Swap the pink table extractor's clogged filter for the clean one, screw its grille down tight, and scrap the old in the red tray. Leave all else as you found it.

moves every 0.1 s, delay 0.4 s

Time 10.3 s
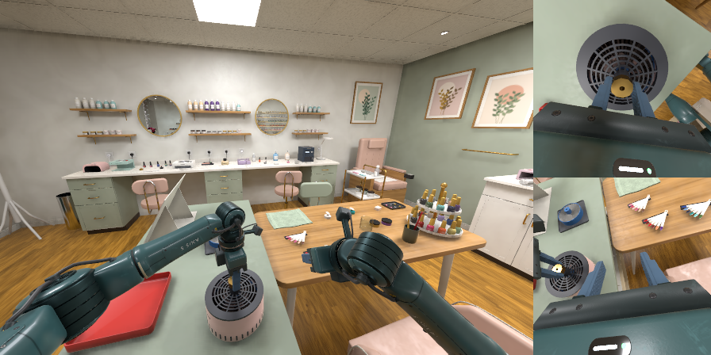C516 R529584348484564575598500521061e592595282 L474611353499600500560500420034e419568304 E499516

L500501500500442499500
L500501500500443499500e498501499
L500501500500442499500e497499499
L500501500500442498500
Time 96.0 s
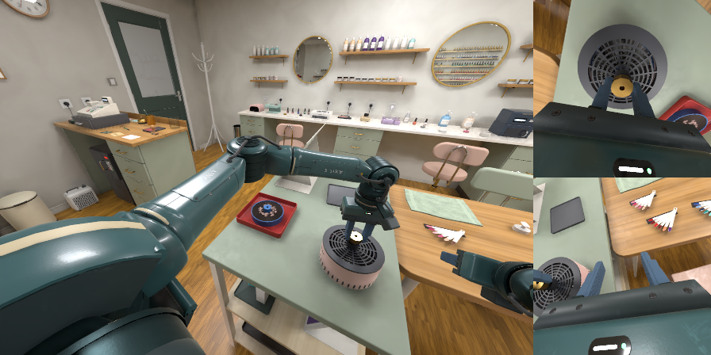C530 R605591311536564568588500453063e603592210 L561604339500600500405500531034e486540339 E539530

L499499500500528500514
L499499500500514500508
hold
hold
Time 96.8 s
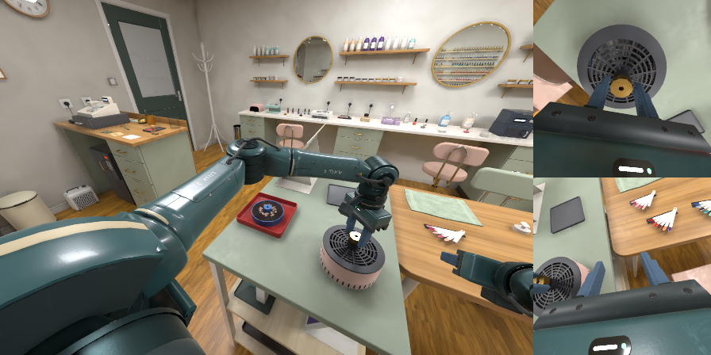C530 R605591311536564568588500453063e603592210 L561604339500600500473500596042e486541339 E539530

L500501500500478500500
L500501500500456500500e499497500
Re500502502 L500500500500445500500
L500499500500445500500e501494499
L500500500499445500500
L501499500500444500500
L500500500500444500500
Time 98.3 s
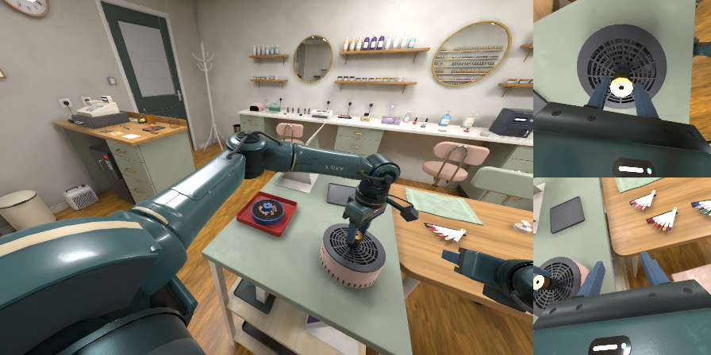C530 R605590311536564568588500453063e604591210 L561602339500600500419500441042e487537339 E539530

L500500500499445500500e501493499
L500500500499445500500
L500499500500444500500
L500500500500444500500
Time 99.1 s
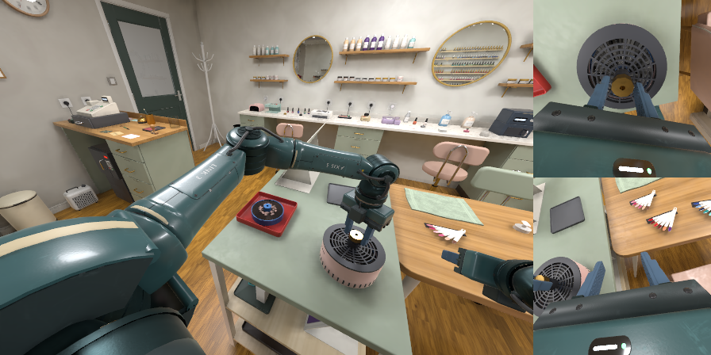C530 R605590311536564568588500453063e604591210 L561603339500600500563500422042e487535339 E539530

L500500500500445500500
L500500500499445500500
L500501500499445501500
L500500500499445501500
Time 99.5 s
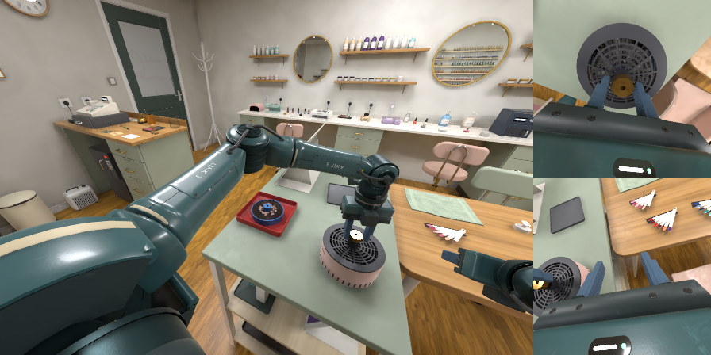C530 R605590311536564568588500453063e604591210 L561603339500600500600500491042e487533338 E539530

L500500500500448500500
L500500500500467500500
L500500500500488500500
L500500500500498500500
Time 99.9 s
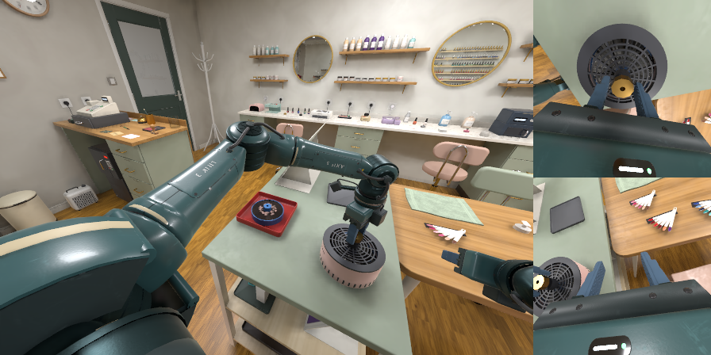C530 R605590311536564568588500453063e604591210 L561603339500600500575500566042e487532338 E539530

L500500500500500500460
L500500500500500500460
L500500500500500500461
hold
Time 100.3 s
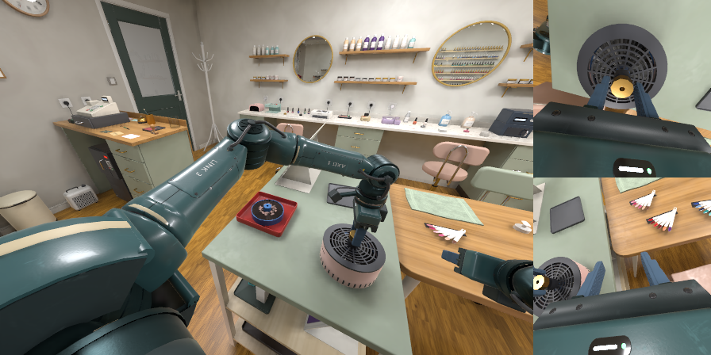C530 R605590311536564568588500453063e604591210 L561603339500600500535500594042e488531338 E539530

hold
hold
hold
hold
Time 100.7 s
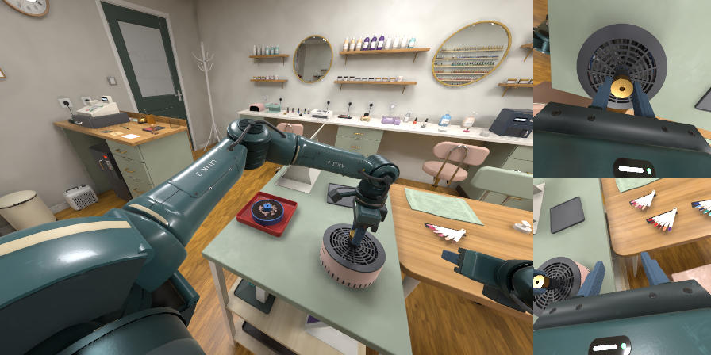C530 R605590311536564568588500453063e604591210 L561603339500600500534500594034e488531338 E539530

L500500500500510500500
L500500500500522500500
L500500499500537500500
L500500499500549500500
L500500499500556500500e499503501
L500500499501557500500
L499500499501557500500
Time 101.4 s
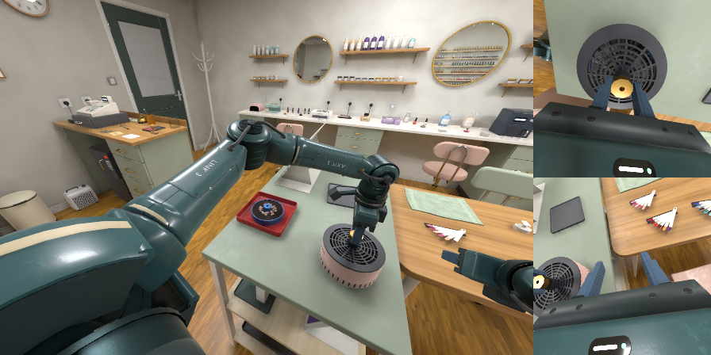C530 R605590311536564568588500453063e604591210 L561603339500600500554500584034e487532338 E539530

L499500499501557500500
L499500499500557500500
L499500499500557499500
L499500499500557499500
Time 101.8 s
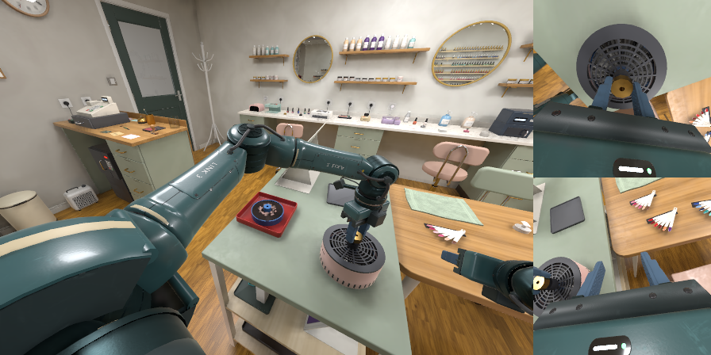C531 R605590311536564568588500453063e603592210 L561603339500600500595500530034e487534338 E539530

L498500499500557500500e497502501
L498500499500557500500
L498500500500557499500
L498500500500556499500
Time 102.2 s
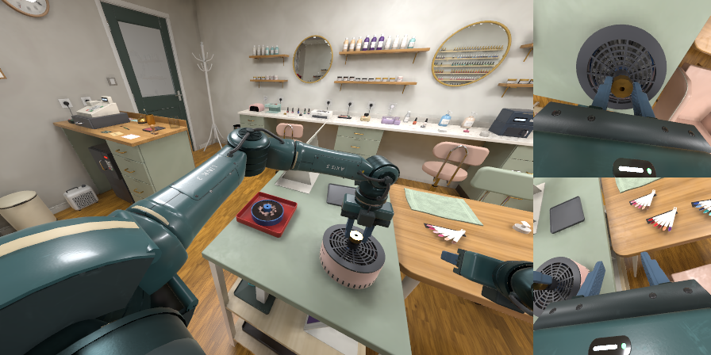C531 R605591311536564568588500453063e603592210 L561603339500600500587500451034e487536339 E539530

L498500500501557500500
L498500500501557500500
L498500500501556500500e498498500
L498500501501557500500
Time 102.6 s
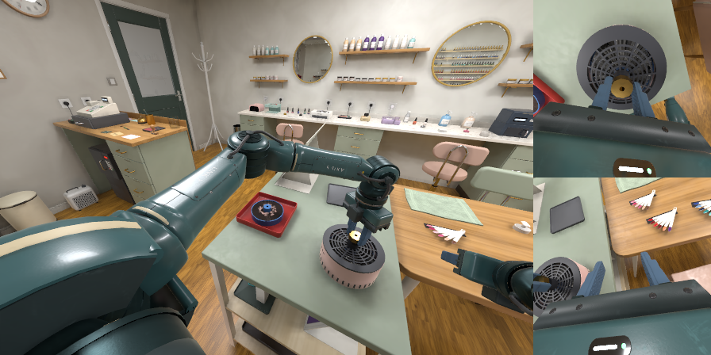C531 R605591311536564568588500453063e603592210 L561604339500600500522500402034e487537339 E539530

L498500501501557500500
L498500501501556499500
L498500501501556499500
L499500501501557499500
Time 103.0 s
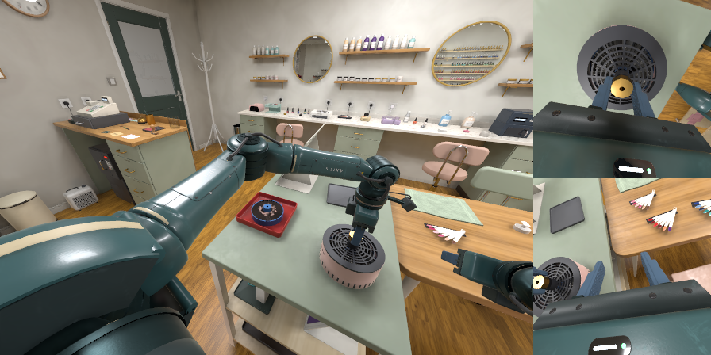C530 R605590311536564568588500453063e604591210 L561603339500600500443500418034e487538339 E539530

L499500501501557499500
L499500501501557499500
L499500501501557499500e499499501
L499500501501556499500
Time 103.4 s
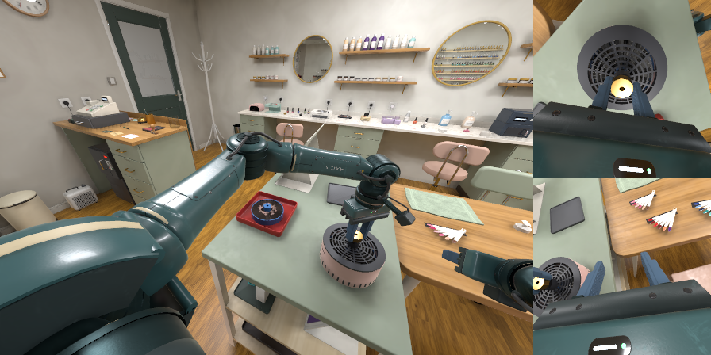C530 R605590311536564568588500453063e604591210 L561603339499600499400499496034e487539339 E539530

L499500501501553499500
L500500501500540499500
L500500501500525500514
L500500501500511500508
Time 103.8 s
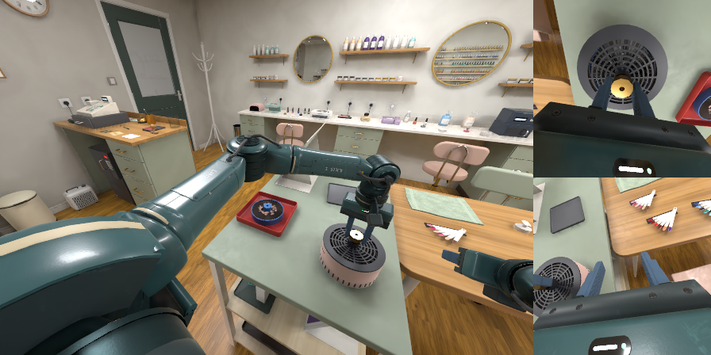C531 R605590311536564568588500453063e604591210 L561603339499600500423500564034e487540339 E539530

L500500500500503499500
hold
hold
hold
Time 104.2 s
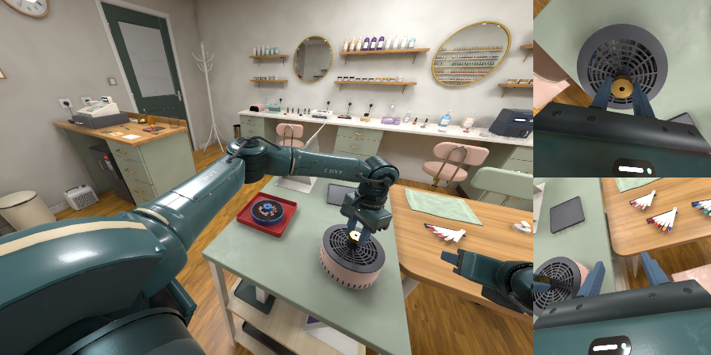C530 R605591311536564568588500453063e604592210 L561604339500600500472500596037e486541339 E539530

L500500500500478500500
L500500500500455500500
L500500500499445500500
L500500500499445500500
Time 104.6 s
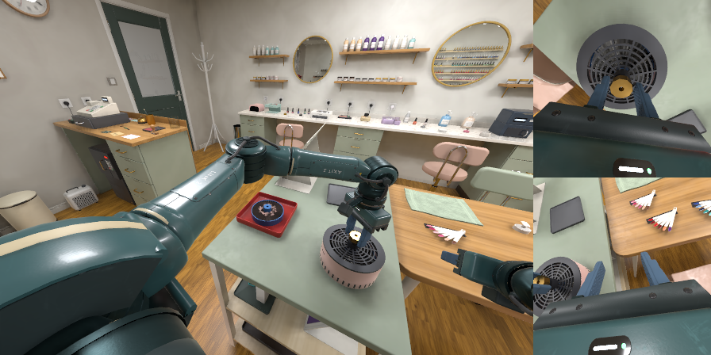C530 R605591311536564568588500453063e604592210 L561604339500600500474500597042e486541340 E539530

L500500500499445500500
L500500500500445500500e503494499
L500500500500445500500
L500500500499445500500
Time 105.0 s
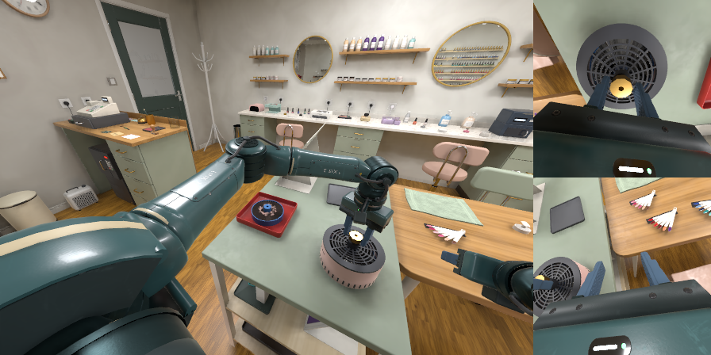C530 R605591311536564568588500453063e604592210 L561604339500600500430500572042e486540340 E539530

L500500500499445500500
L500500500499444500500
L500500500500445500500
L500500500500445500500
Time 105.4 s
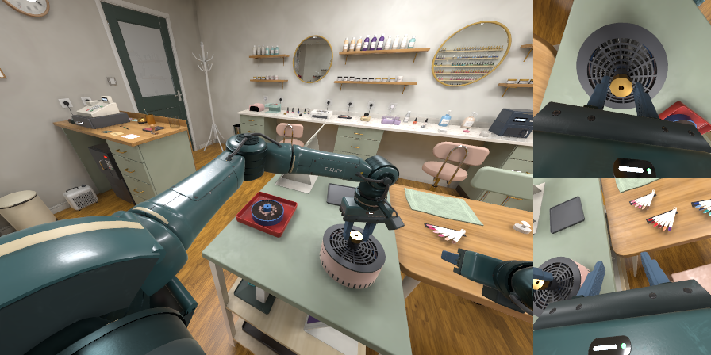C530 R605590311536564568588500453063e604592210 L561603339500600501400500499042e486538339 E539530

L500500500499445500500
L500500500499445500500
L500500500500445500500
L500500500500445500500e501493499
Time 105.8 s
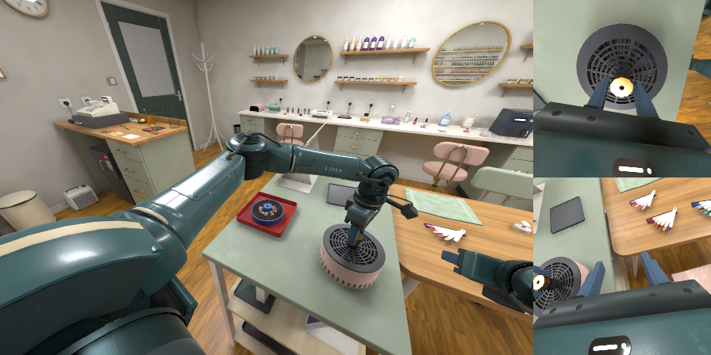C530 R605590311536564568588500453063e604592210 L561603339500600500432500427042e486538339 E539530

L500500500499445500500
L500500500499444500500
L500500500500444501500
L500500500500445501500
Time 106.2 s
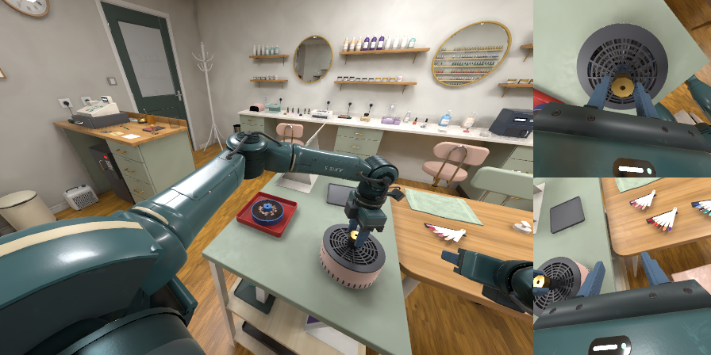C530 R605590311536564568588500453063e604591210 L561603339500600500506500400042e486537339 E539530

L500500500500445500500
L500500500499445500500
L500500500499445500500
L500500500500445500500
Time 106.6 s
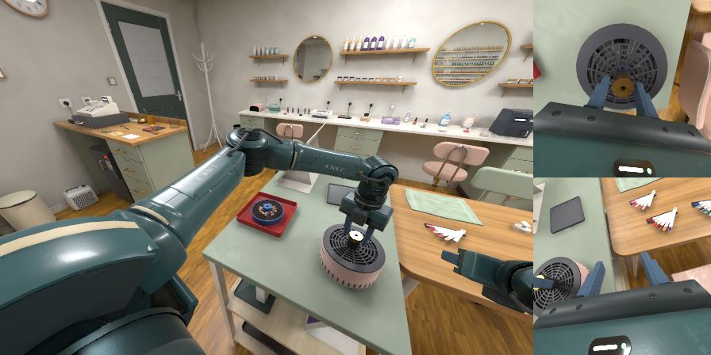C531 R605590311536564568588500453063e604592210 L561604339500600500576500435042e487535339 E539530

L500500500500445500500
L500500500500444500500e502492498
L500500500499444500500
L500500500499449500500
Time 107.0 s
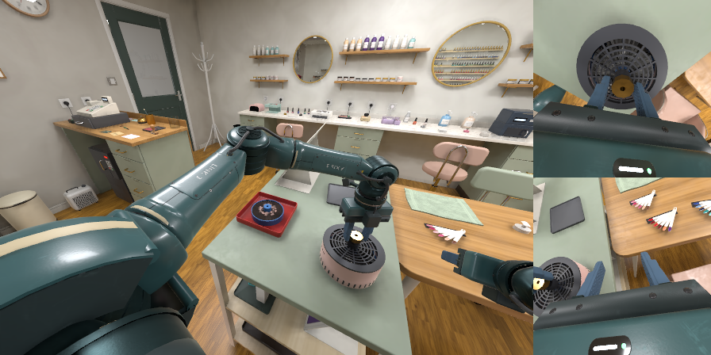C530 R605590311536564568588500453063e604592210 L561604339500600500600500510042e487534339 E539530

L500500500500467500500
hold
hold
L500500500500500500460
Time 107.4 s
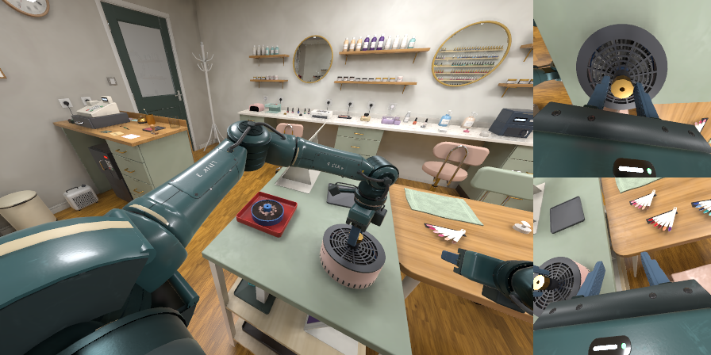C530 R605590311536564568588500453063e604592210 L561604339500600500561500579042e487532338 E539530

L500500500499500500460
L500500500499500500460
hold
hold
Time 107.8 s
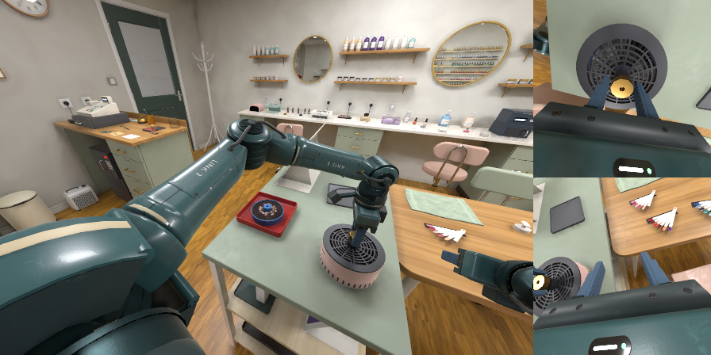C530 R605590311536564568588500453063e604592210 L561603339500600500536499593042e488531338 E539530

hold
hold
hold
L500500500500510500500
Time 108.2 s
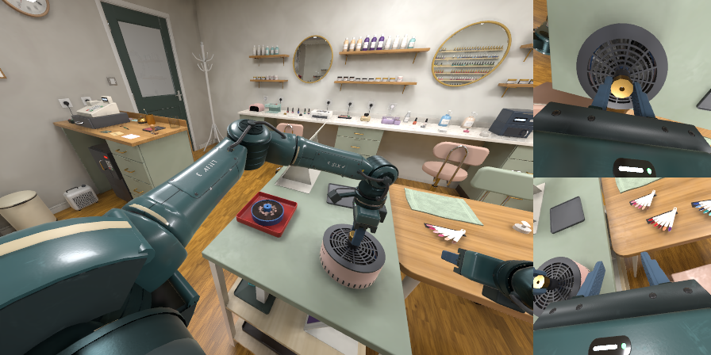C530 R605590311536564568588500453063e604592210 L561603339500600500536500593034e488531338 E539530

L500500500501523500500
L500500500501538500500
L499500500501550500500
L499500500501556500500
L499500500501557500500
L499500500501558499500
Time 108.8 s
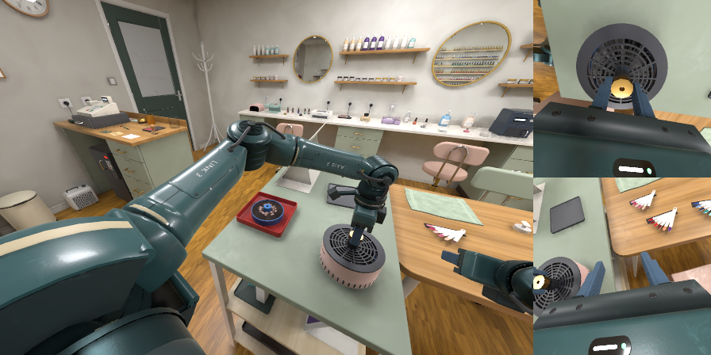C531 R605590311536564568588500453063e604592210 L561603339500600500556500583034e487532338 E539530

L499500500501558499500
L499500500501557499500
L498500500501557499500
L498500500501557499500e498499501
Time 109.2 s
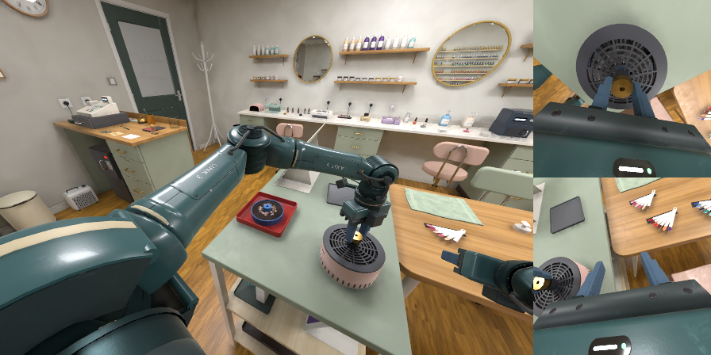C531 R605590311536564568588500453063e603591210 L561604339500600499599501517034e487534338 E539530

L498500500501558499500
L498500500501558500500
L498500500500557500500
L498500501500557500500
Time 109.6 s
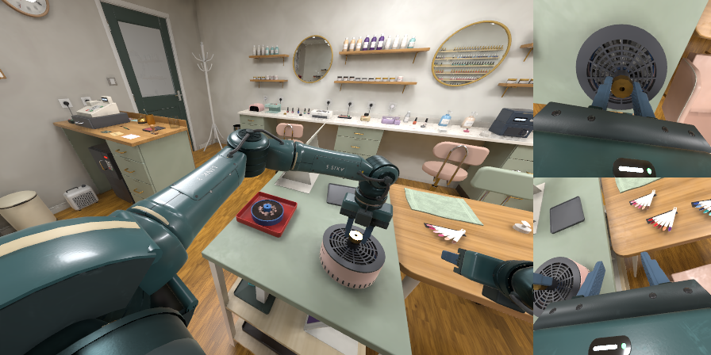C531 R605590311536564568588500453063e603592210 L561604339500600500579500438034e487536339 E539530

L497500501500558500500
L497500501501557500500
L497500501501558500500
L498500501501558500500
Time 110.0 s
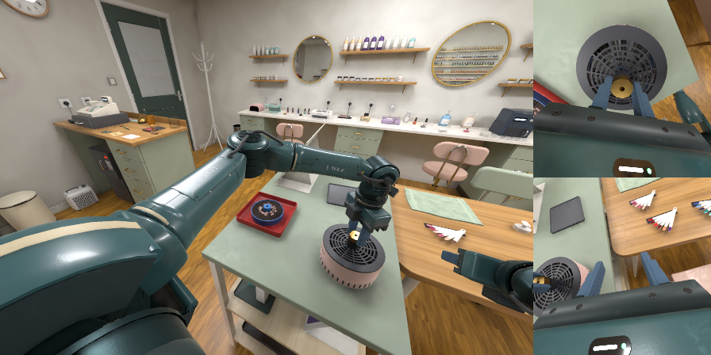C530 R605590311536564568588500453063e603592210 L561604339500600500507500400034e487537339 E539530

L498500501501557499500
L498500501501557499500e498498501
L498500501501557499500
L499500501501557499500
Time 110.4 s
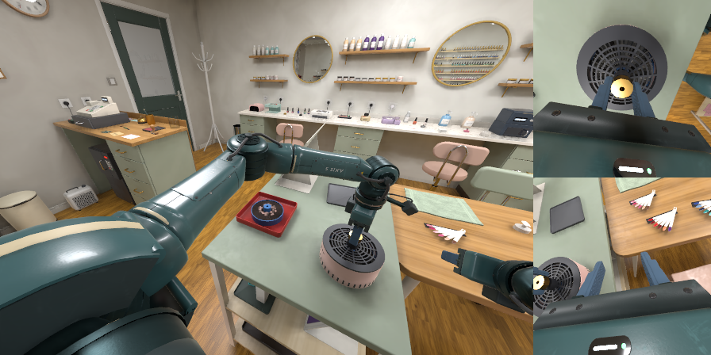C531 R605590311536564568588500453063e603592210 L561604339499600500430499429034e487539339 E539530

L499500501501557499500
L499500501501557499500
L499500501501555499500
L499500501500541499500
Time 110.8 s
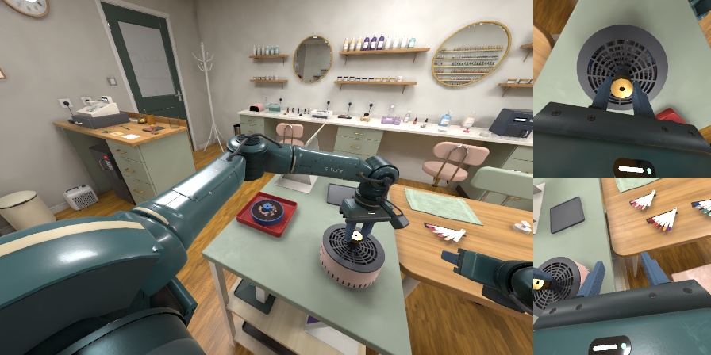C530 R605590311536564568588500453063e603592210 L561604339500600500400500504034e486539339 E539530

L499500501500525499514
L499500501500511499508
hold
hold
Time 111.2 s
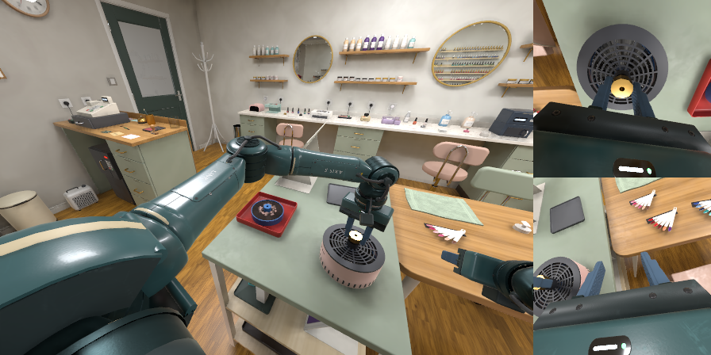C530 R605590311536564568588500453063e603592210 L561604339500600500433500574034e486540339 E539530

L501500500500496500500
L500500500500477500500
L500500500500456500500
L500500500500445500500
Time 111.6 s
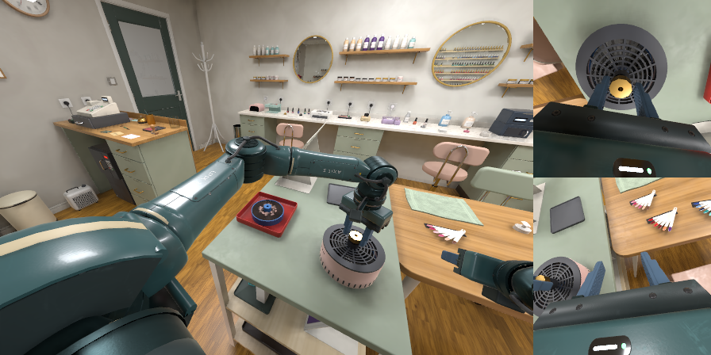C530 R605590311536564568588500453063e604592210 L561604339500600500445500584042e486541340 E539530

L500500500499443500500e502494499
L500500500499443500500
L500499500499443500500
L500499500500443500500
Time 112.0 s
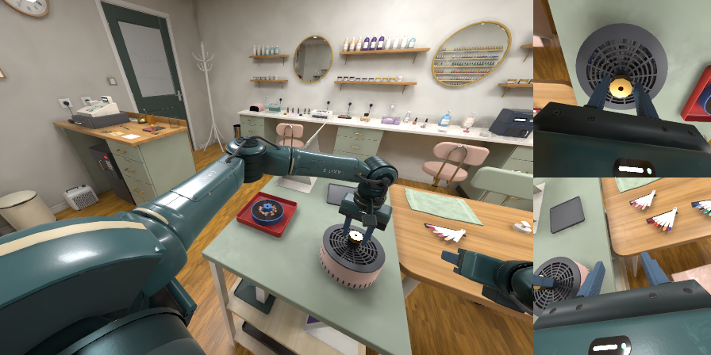C530 R605590311536564568588500453063e604592210 L561604339500600501410500544042e486540340 E539530

L500500500500442500500
L500501500499443500500
L500500500499443500500
L500500500500443500500
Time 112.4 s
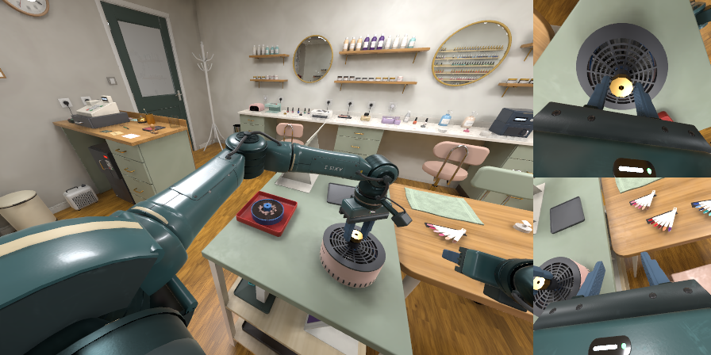C530 R605589311536564568588500453063e604591210 L561603339500600500404500473042e486538339 E539530

L500500500500442500500
L500500500499442500500
L500500500499443500500
L500500500500443500500
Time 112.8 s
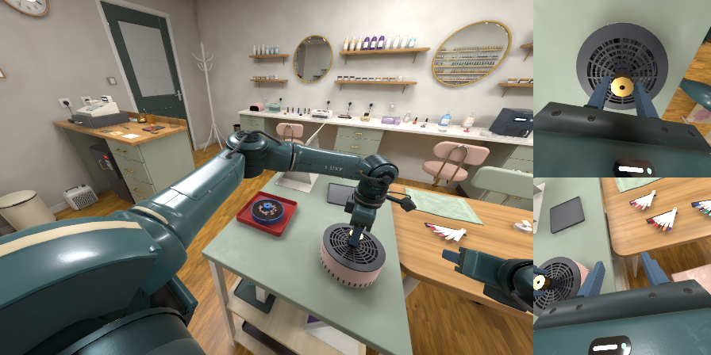C530 R605589311536564568588500453063e604591210 L561603339500600500456500410042e486537339 E539530

L500500500500443500500
L500500500499443500500
L500500500499443500500e502493499
L500500500500443501500
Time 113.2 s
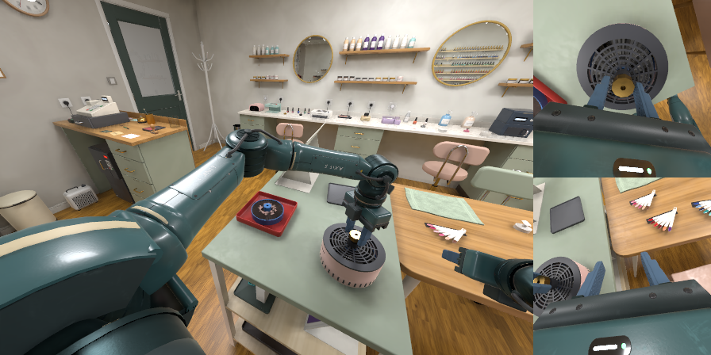C530 R605589311536564568588500453063e604591210 L561603339500600500537500407042e486536339 E539530

L500500500500442501500
L500501500499442500500
L500499500500442500500
L500499500500443500500
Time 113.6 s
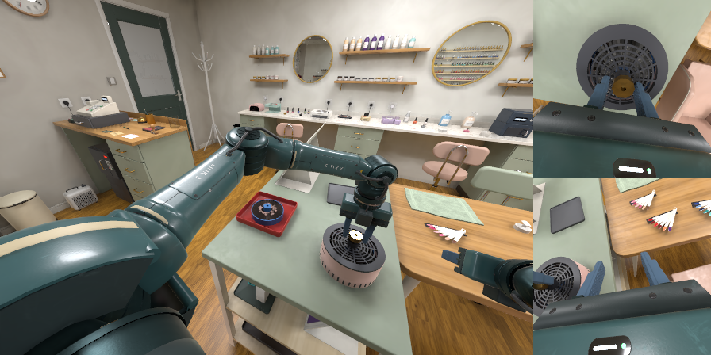C531 R605590311536564568588500453063e604592210 L561604339500600500594500465042e487535339 E539530

L500500500500447500500
L500501500499466500500
L500500499499487500500
L500500500500498500500
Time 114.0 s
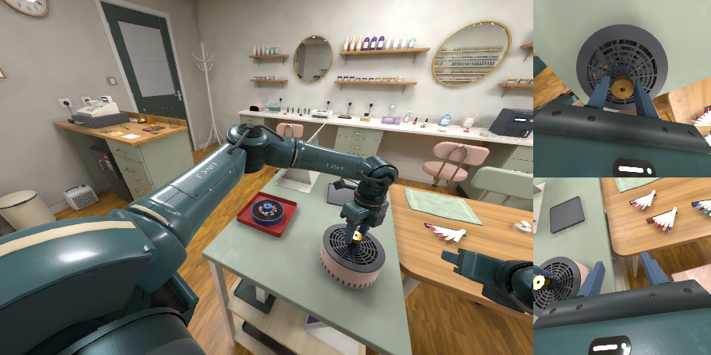C531 R605590311536564568588500453063e604592210 L561604339500600500588500547042e487533338 E539530

L500500500500500500460
L500500500500500500460
L500500500500500500460
hold
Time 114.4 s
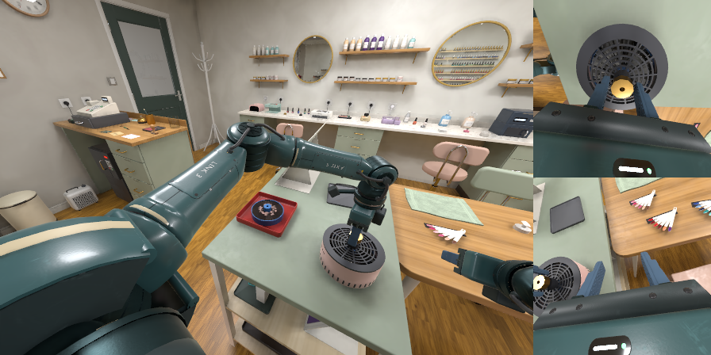C530 R605590311536564568588500453063e604591210 L561604339500600500562500578042e487533338 E539530

hold
hold
L500500500500515500500
L500500500500530500500
